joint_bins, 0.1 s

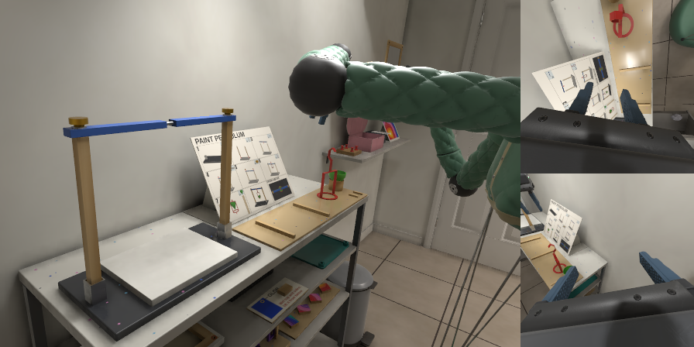R joints 9 41 41 133 -100 85 -30, 573 -518 407, 84 43 -34, 54 -76 36, 110. L joints 93 28 -80 111 -98 94 -45, 715 -38 331, 24 -6 -97, -77 60 -23, 50. Torso joints 737. Base. Camera 379 1115 465, 41 -87 -28, -90 -44 6

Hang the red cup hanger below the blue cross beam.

128 128 128 128 128 128 128 255 126 120 127 123 133 130 139 116 128 128 128 128
